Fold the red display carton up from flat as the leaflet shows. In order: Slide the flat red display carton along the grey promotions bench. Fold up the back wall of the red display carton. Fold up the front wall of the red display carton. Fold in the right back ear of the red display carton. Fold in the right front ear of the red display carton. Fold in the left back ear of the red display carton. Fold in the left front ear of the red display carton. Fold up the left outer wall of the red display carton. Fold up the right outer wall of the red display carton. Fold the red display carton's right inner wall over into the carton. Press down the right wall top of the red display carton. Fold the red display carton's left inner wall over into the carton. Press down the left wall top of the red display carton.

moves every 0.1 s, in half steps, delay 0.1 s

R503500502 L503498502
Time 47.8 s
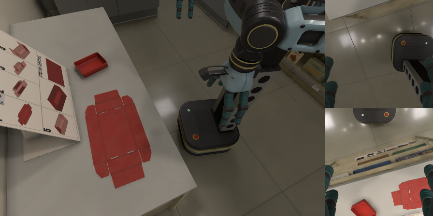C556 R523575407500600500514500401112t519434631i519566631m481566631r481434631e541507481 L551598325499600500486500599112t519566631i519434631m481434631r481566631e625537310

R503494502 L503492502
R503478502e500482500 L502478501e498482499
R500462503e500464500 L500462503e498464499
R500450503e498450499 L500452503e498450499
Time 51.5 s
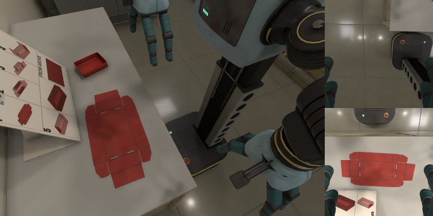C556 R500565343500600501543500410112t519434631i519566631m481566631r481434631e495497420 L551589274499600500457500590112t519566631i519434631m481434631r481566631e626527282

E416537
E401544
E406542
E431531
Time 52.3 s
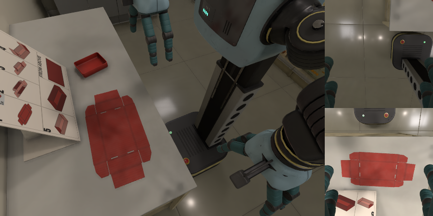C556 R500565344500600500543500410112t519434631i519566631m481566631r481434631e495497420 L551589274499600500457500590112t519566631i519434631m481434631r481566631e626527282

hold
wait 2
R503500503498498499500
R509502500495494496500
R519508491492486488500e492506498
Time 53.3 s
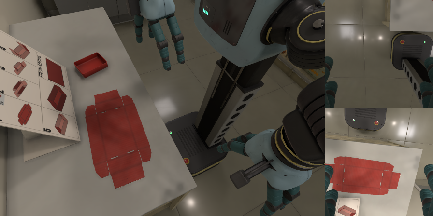C556 R508568338517598490558482420112t519434631i519566631m481566631r481434631e492500420 L551589274499600500457500590112t519566631i519434631m481434631r481566631e626527282

R576506449448448456500e459536503
R578496441434450456500e454542505
R575484433423454458500e450550508
R563470430411464463500e447556511
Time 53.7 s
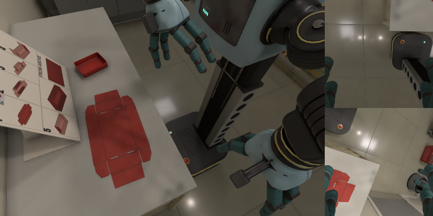C556 R522568328547582468568443454112t519434631i519566631m481566631r481434631e485506420 L551589274499600500457500590112t519566631i519434631m481434631r481566631e626527282

R542460427403478471500e445562514
R516456428401494481500e446568517
R485460432404510493500e448574518
R453474439413526508500e450580519
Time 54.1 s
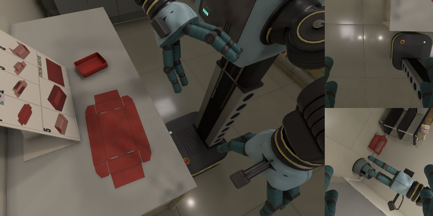C556 R528560314560546435561421500112t519434631i519566631m481566631r481434631e476517422 L551589274499600500457500590112t519566631i519434631m481434631r481566631e626527282

R426498450426542521500e452584522
R403528466447552535500e458588525
R389566488471558548500e464590525
R387598516497556558500e470590528
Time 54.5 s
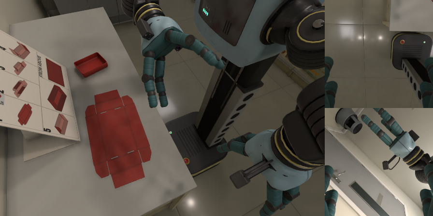C556 R512563305533526409576435509112t519434631i519566631m481566631r481434631e469531426 L551589274499600500457500590112t519566631i519434631m481434631r481566631e626527282

R396628545524550564500e476588529
R413652574547536566500e483586527
R436666601567520566500e488580532
R463670624580500561500e494576528 Le498500499
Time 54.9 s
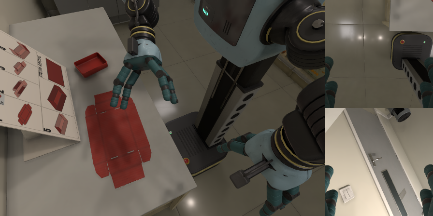C556 R496583313500545411592465482112t519434631i519566631m481566631r481434631e465543430 L551589274499600500457500590112t519566631i519434631m481434631r481566631e627527282

R488662642588484552500e497568525
R509646652592468540500e500564529
R527626658590456530500e504560524
R538602656586448520500e505552522
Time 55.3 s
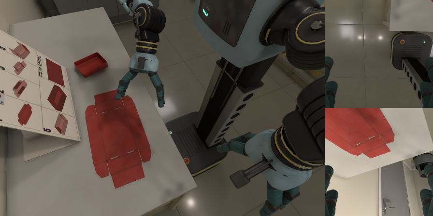C556 R494614341488584447599507489112t519434631i519566631m481566631r481434631e465558437 L551588274499600500457500590112t519566631i519434631m481434631r481566631e626527282

R542582649578444512500e507546519
R544560635569446503500e506538516
R540542618558450498500e507534514
R534528597548456496500e506530511
